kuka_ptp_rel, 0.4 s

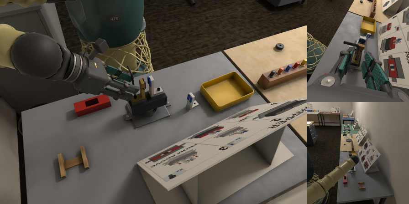R joints 119 47 70 107 -37 -55 -52, 693 -48 154, -7 69 -72, 100 10 0, 34. Torso joints 464. Camera 1069 -88 601, -55 17 -81, 30 96 0

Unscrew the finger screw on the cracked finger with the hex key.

PTP_REL {A1 0.40, A2 0.35, A3 0.13, A4 -0.31, A5 0.34, A6 -0.81, A7 -0.18}
